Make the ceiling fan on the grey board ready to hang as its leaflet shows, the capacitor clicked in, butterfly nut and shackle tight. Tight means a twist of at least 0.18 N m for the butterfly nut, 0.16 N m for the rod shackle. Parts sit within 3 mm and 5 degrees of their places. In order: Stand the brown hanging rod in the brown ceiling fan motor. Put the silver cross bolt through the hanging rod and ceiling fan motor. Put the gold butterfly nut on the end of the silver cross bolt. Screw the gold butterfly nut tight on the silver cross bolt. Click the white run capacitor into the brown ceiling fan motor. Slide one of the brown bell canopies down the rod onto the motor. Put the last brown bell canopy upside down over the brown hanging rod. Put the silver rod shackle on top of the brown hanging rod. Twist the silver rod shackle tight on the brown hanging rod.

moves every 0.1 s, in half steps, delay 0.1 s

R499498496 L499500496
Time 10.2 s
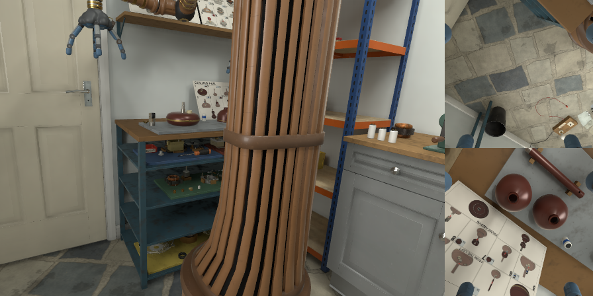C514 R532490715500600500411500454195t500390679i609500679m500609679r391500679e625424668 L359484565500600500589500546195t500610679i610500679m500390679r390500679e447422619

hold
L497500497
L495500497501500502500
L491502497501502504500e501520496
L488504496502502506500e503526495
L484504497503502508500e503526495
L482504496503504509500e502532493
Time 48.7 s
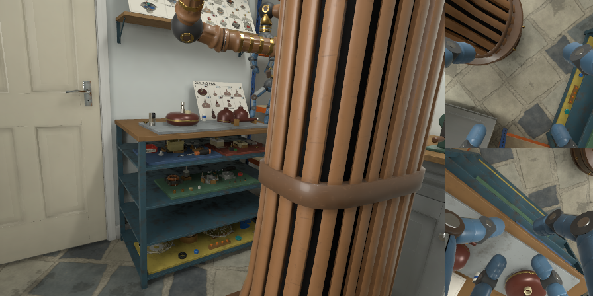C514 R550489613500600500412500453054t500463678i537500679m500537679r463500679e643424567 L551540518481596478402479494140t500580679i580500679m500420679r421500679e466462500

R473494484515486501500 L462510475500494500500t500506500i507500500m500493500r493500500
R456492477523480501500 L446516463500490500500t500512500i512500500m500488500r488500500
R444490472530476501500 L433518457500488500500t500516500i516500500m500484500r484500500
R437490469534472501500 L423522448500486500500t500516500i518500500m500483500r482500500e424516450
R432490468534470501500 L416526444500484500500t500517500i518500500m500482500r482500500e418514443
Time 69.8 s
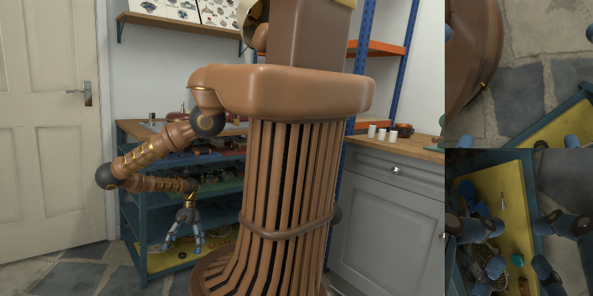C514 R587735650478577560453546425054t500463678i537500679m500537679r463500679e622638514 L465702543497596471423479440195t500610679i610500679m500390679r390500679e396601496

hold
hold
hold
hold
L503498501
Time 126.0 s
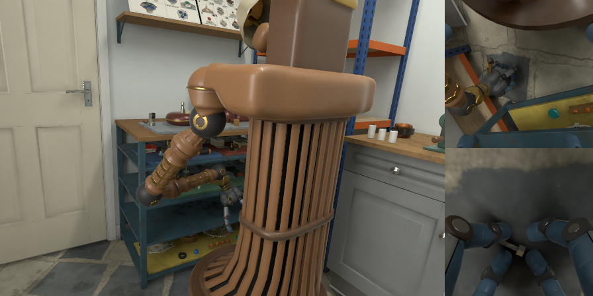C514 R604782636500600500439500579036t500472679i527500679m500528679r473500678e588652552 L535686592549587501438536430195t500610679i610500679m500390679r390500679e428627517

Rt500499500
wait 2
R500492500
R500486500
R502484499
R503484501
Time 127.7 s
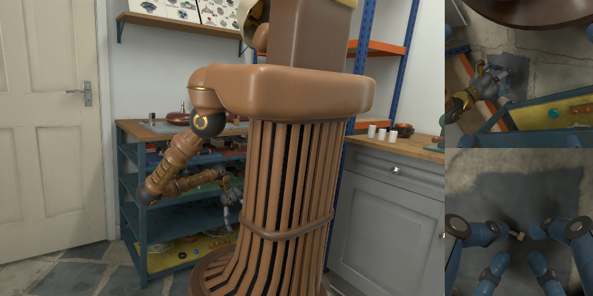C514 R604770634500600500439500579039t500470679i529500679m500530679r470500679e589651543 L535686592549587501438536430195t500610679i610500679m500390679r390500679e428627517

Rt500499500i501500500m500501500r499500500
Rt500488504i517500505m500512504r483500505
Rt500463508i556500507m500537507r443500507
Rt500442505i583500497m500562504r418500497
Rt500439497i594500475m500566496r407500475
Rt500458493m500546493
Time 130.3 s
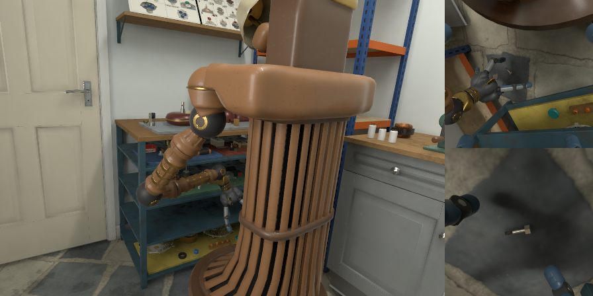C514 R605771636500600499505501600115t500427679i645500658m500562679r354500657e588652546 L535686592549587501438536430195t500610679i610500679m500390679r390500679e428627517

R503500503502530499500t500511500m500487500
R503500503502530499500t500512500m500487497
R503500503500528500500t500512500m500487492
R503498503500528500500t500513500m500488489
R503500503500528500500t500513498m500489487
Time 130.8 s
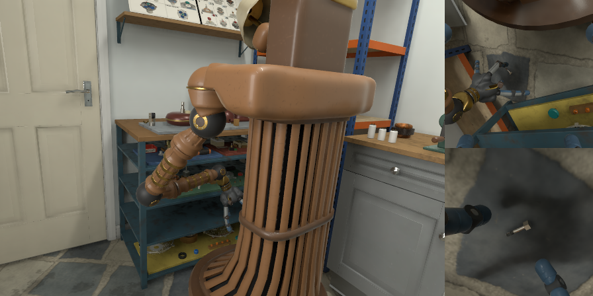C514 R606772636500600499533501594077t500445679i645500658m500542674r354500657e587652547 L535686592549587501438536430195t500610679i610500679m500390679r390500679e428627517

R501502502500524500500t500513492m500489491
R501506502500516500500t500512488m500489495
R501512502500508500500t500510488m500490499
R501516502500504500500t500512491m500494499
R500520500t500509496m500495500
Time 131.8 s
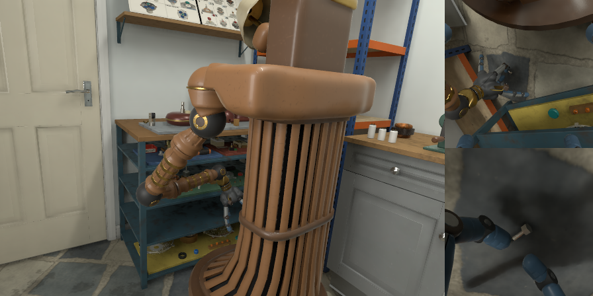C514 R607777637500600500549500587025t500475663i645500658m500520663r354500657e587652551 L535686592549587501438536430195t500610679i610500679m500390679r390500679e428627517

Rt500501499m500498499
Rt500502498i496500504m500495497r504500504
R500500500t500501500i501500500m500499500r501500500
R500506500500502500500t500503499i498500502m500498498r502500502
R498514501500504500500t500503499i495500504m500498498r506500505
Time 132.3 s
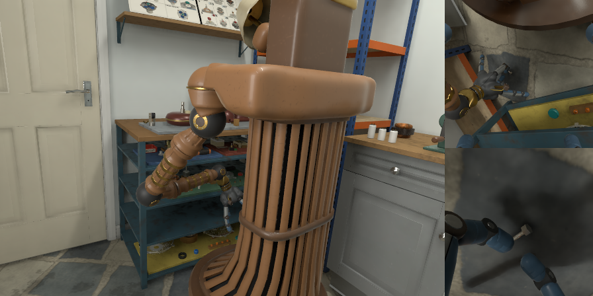C514 R607778637500600500549500587018t500479662i645500659m500517662r356500659e587652551 L535686592549587501438536430195t500610679i610500679m500390679r390500679e428627517

R498516501500506500500t500501501i502500498m500503501r498500498
R500512500500506500500
R501510497i505500496r495500496
R501510497i505500496
R500510500
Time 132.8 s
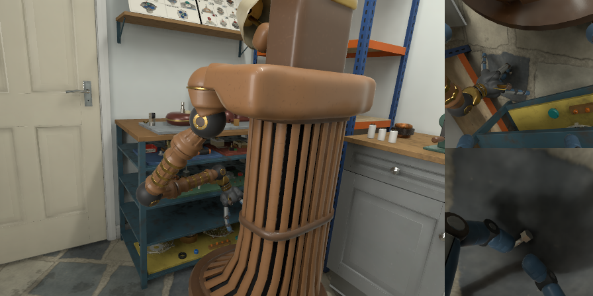C514 R606782637500600499552501585019t500480663i643500660m500520662r354500657e587652554 L535686592549587501438536430195t500610679i610500679m500390679r390500679e428627517

R501510502i502500498
R500510500i502500498
R501510497
hold
hold
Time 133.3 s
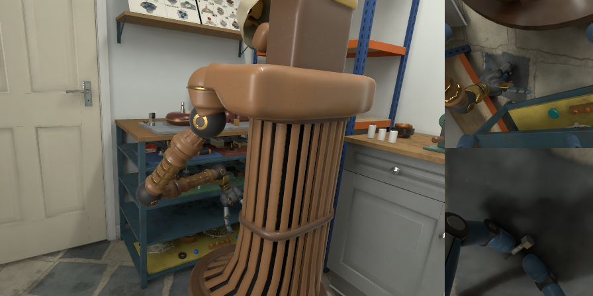C514 R607785637500600499552501585020t500480663i644500660m500520663r354500657e587652557 L535686592549587501438536430195t500610679i610500679m500390679r390500679e428627517

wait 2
R500500500
hold
R500500500
R500500500
R500500500
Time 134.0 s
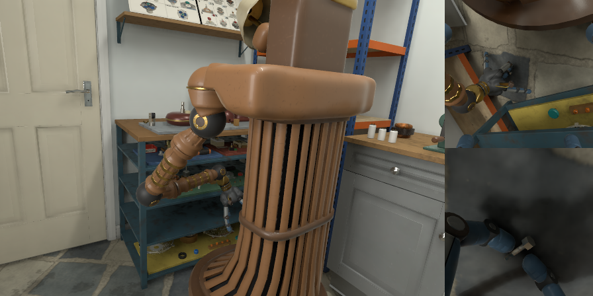C514 R607786637500600499552501585020t500480663i644500660m500520663r354500657e587652557 L535686592549587501438536430195t500610679i610500679m500390679r390500679e428627517

R500500500
hold
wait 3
R500500500
hold
R500500500
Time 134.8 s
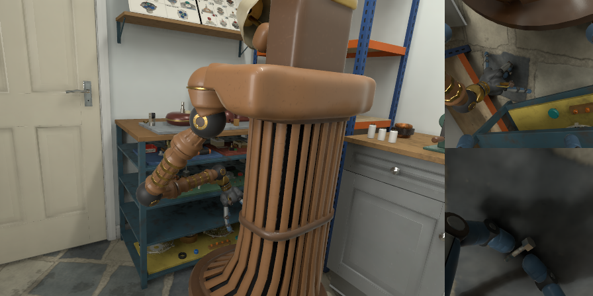C514 R606786637500600499552501585020t500480663i644500660m500520663r354500657e587652558 L535686592549587501438536430195t500610679i610500679m500390679r390500679e428627517

R500500500
R500500500
R500500500
R500500500
R500500500
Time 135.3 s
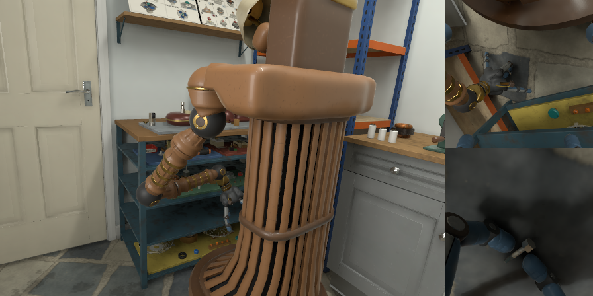C514 R606787637500600499552501585020t500480663i644500660m500520663r354500657e587652558 L535686592549587501438536430195t500610679i610500679m500390679r390500679e428627517

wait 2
Rt500505500i502500498m500495500
hold
Rt500505500
Rt500505500m500495500
Rt500505500m500495500
R500500500t500505500m500495500
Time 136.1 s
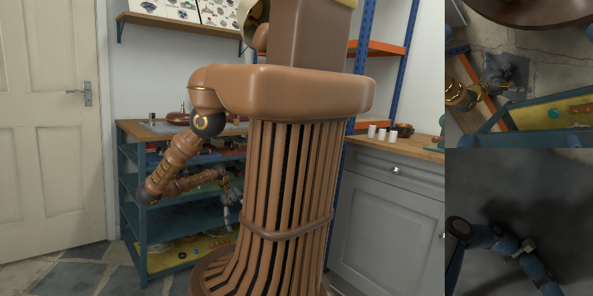C514 R607787637500600499552501585008t500486663i643500660m500515663r354500657e587652558 L535686592549587501438536430195t500610679i610500679m500390679r390500679e428627517

Rt500505500m500495500
Rt500500499m500499499
R499502498t500501498i501500499m500496497r502500502
R499502498t500502497i496500503m500495496r507500506
Ri494500505r508500507
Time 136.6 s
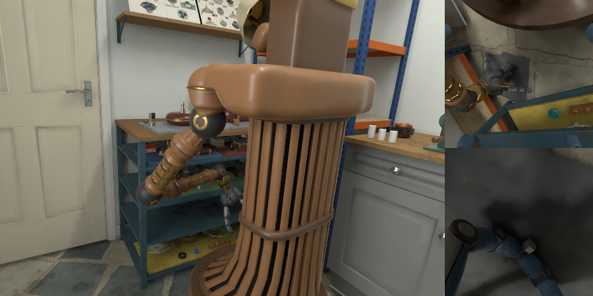C514 R607787637500600499552500585001t500490662i643500661m500511662r354500658e587652558 L535686592549587501438536430195t500610679i610500679m500390679r390500679e428627517

Ri494500505r508500507
Ri494500504r508500506
Ri494500504
hold
Ri492500506r507500505
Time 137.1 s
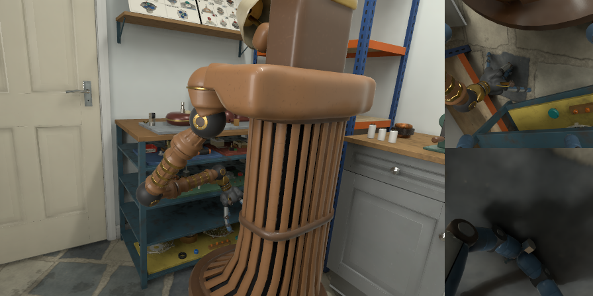C514 R606787637500600500552501585001t500490662i638500664m500510662r362500664e587652558 L535686592549587501438536430195t500610679i610500679m500390679r390500679e428627517

Rr508500506
hold
hold
R500498500i494500504r505500504
R500496500
R499496498
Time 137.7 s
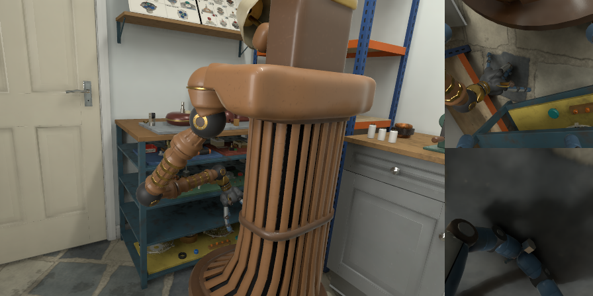C514 R606786637500600499552501585001t500490662i636500666m500510662r364500666e587652558 L535686592549587501438536430195t500610679i610500679m500390679r390500679e428627517

R499494498i493500505
R500492500
R500488500
R500488500
R500490500
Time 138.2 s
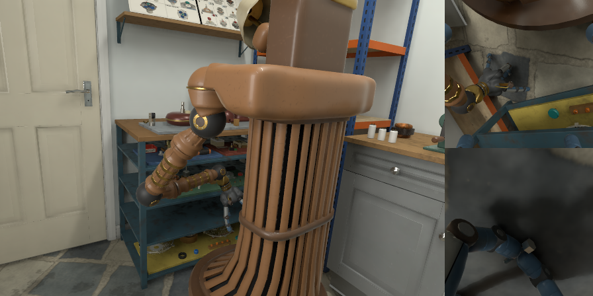C514 R606784637500600499552501585001t500490662i629500671m500510662r369500670e587652556 L535686592549587501438536430195t500610679i610500679m500390679r390500679e428627517

hold
hold
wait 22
R500496500
R500494500 L499496498
R500490500e500490500 L499490498e500490500
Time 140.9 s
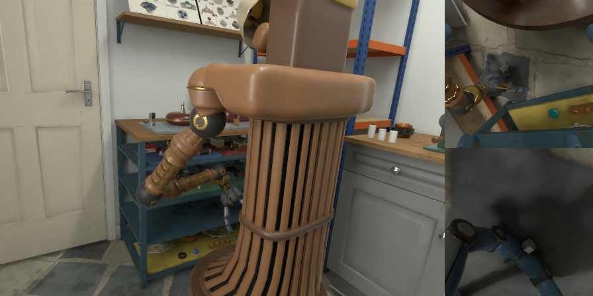C514 R606783637500600499552501585001t500490662i628500671m500510662r369500670e587652555 L535686592549587501438536430195t500610679i610500679m500390679r390500679e428627517

R500482500e501482502 L500482500e500482500
R500476500e501476502 L500476500e500476500
R500470500e499470503 L499472498e500472500
R500464500e499464503 L499466498e500464500
R500458500e500460500 L499460498e500460500
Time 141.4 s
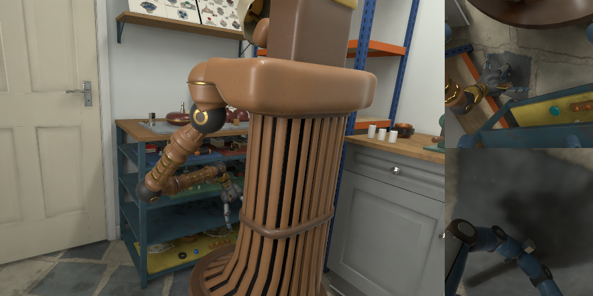C514 R606778637500600499552501585001t500490662i628500671m500510662r369500670e587647555 L535681592549587501438536430195t500610679i610500679m500390679r390500679e428622517

R500454500e501460497 L500454500e501460502
R502448499e500460494 L500448500e499458503
R500450500e499460496 L501450497e499458503
R500458500e500460500 L501458497e500460500
R499460498e500460500 L499460498e500460500
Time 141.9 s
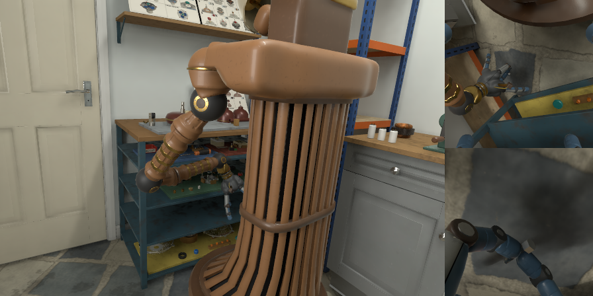C514 R607765637500600499552500585001t500490662i628500671m500510662r369500670e587636554 L535668592549587501438536430195t500610679i610500679m500390679r390500679e428611517

R500458500e500460500 L499458498e500460500
R500460500e499460503 L500460500e500460500
R500460500e499460503 L500462500e502460499
R500458500e500460500 L499458498e500460500
R499458498e500460500 L499458498e500460500
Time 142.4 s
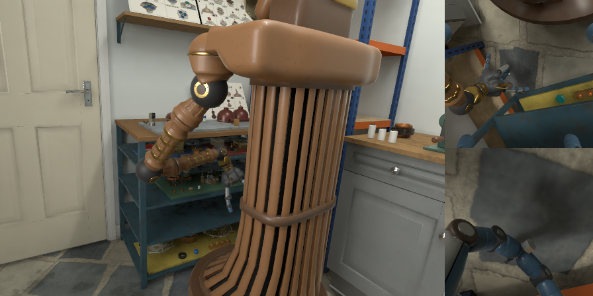C514 R607755637500600499552501585001t500490662i628500671m500510662r369500670e587625554 L535657592549587501438536430195t500610679i610500679m500390679r390500679e428600517

R499458498e500460500 L499458498e500460500
R500458500e501460502 L499460498e500460500
R500460500e501460502 L499460498e500460500
R500462500e501460502 L499462498e500460500
R500460500e499460503 L501462497e500460500
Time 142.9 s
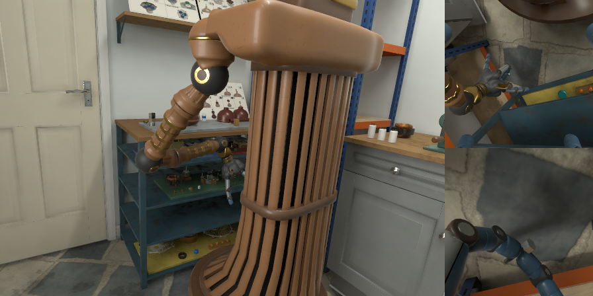C514 R607743637500600499552501585001t500490662i628500671m500510662r369500670e587614554 L535646592549587501438536430195t500610679i610500679m500390679r390500679e428589517

R500456500e499460498 L501456497e501460502
R500460500e500460500 L500460500e502462499
R499462498e499460503 L500462500e502462499
R501456497e500460500 L499458498e500460500
R500456500e500460500 L499456498e498458501
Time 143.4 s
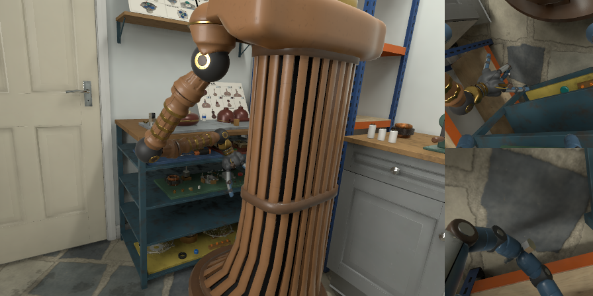C514 R606733637500600499552501585001t500490662i628500671m500510662r369500670e587603554 L535636592549587501438536430195t500610679i610500679m500390679r390500679e428578517

R500460500e501460502 L499460498e500460500
R500460500e501460502 L499462498e500460500
R500460500e499460503 L499460498e500460500
R499456498e500460500 L499458498e500460500
R499458498e500460500 L501458497e500460500
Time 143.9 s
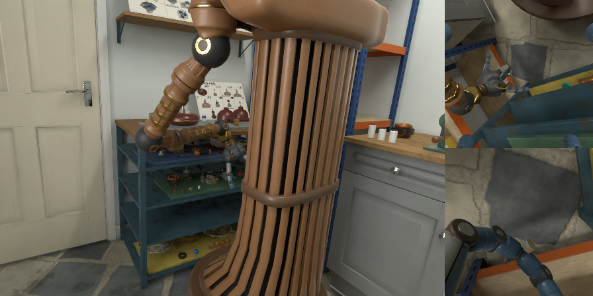C514 R607722637500600499552501585001t500490662i628500671m500510662r369500670e587592554 L535624592549587501438536430195t500610679i610500679m500390679r390500679e428567517

R500460500e499460503 L501460497e500460500
R500460500e499460503 L499460498e500460500
R500456500e500460500 L499458498e500460500
R499460498e501460502 L499460498e500460500
R499458498e500460500 L499458498e500460500
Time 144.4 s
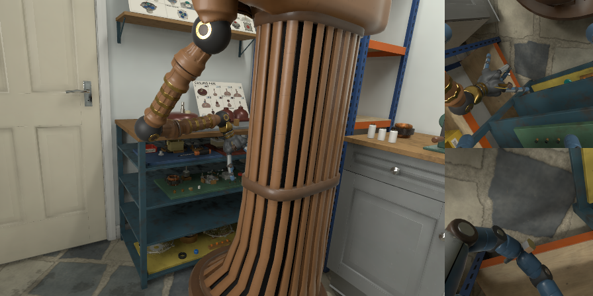C514 R607710637500600499552501585001t500490662i628500671m500510662r369500670e587581554 L535613592549587501438536430195t500610679i610500679m500390679r390500679e428556517

R500458500e500460500 L499458498e500460500
R502460499e501460502 L501460497e500460500
R501460497e499460503 L501462497e500460500
R499458498e499460503 L499460498e500460500
R500458500e501460502 L499458498e500460500
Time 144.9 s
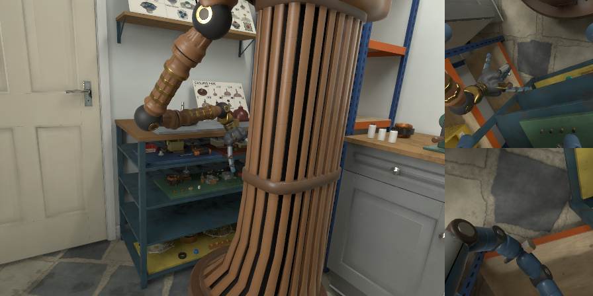C514 R607700637500600499552501585001t500490662i628500671m500510662r369500670e587570554 L535602592549587501438536430195t500610679i610500679m500390679r390500679e428545517

R500460500e501460502 L499460498e500460500
R500458500e500460500 L499460498e500460500
R499458498e500460500 L499460498e500460500
R499464498t500503498i501500499m501497498e499460504 L501464497e500460500
R499472498e499460511 L501470497e502462499
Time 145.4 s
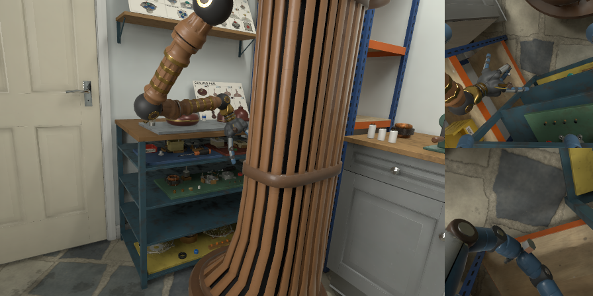C514 R607688637500600499552501585001t500490662i628500671m500510662r369500670e587559554 L535591592549587501438536430195t500610679i610500679m500390679r390500679e428534517

R500476500e501470508 L499478498e501472497
R500482500i498500501m500497498e499482504 L499484498e499482498
R500490500e500492500 L499490498
Ri496500502e500498500
hold
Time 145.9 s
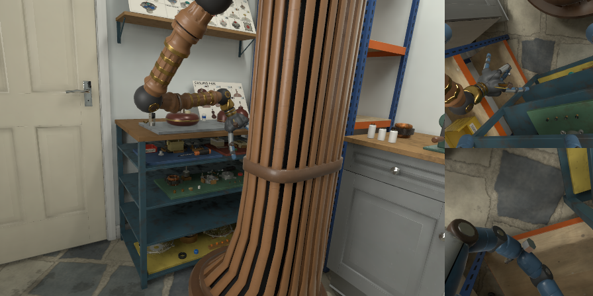C514 R607684637500600499552501585001t500490662i627500671m500511662r369500670e587552556 L535586592549587501438536430195t500610679i610500679m500390679r390500679e428527517

Ri497500502
Ri497500502
R499496498
Ri499500500 L500494500498496501500t500495500i495500500m500505500r505500500
L499488511494486502500t500489500i489500500m500511500r511500500
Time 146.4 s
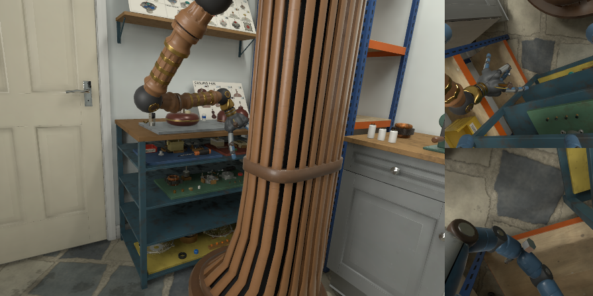C514 R606683637500600499552501585001t500490662i623500674m500511662r369500670e587552555 L535586592549587501438535430195t500610679i609500679m500390679r390500679e428527517

L501478523491476503500t500489499i489500499m500511499r511500499
Ri499500500 L502470531489468504500t500491499i490500499m500510499r510500499
L506462542484458503500t500494499i489500499m500511499r510500499
L506454555482450504500t500495500i488500500m500512500r511500500
L509448564481446506500t500494500i487500500m500513500r512500500
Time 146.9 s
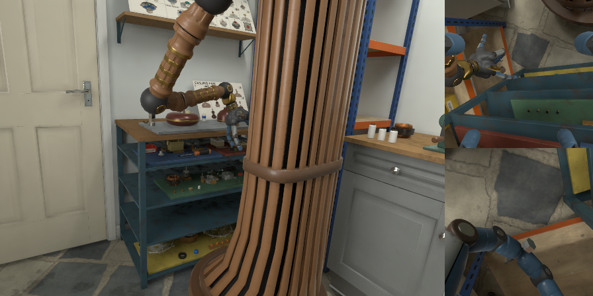C514 R606683637500600499552501585001t500490662i621500674m500511662r369500670e587552555 L536579602546589504462524410166t500594679i591500679m500408678r408500679e433529521

L509446571480442509500t500493500i487500500m500513500r512500500e536484568
L509446571480440509500t500492500i487500500m500513500r512500500e534474575
L510446566480442511500t500492500i487500500m500513500r512500500e536472576
L508450563481442513500t500491500i488500500m500513500r512500500e539468578
L506452563484440514500t500491500i488500500m500512500r512500500e539460578
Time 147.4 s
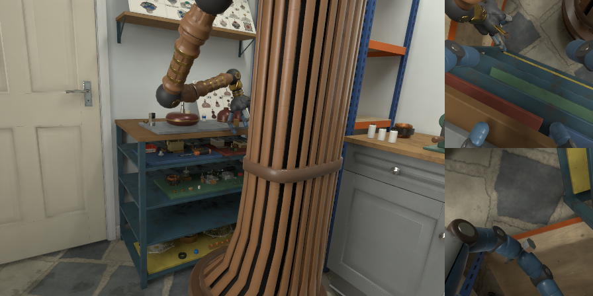C514 R606683637500600499552501585001t500490662i621500674m500511662r369500670e587552555 L538565621534594507515502401135t500583679i572500679m500428679r426500679e444524540

L505452566486440515500t500490500i488500500m500512500r512500500e541452579
L507452571487440517500t500490500i488500500m500512500r512500500e548446581
L508454582489440518500t500489500i488500500m500512500r512500500e557440582
L510456592496442518500t500488500i488500500m500512500r512500500e563434582
L510460598499444517500t500488500i488500500m500512500r512500500e567430574
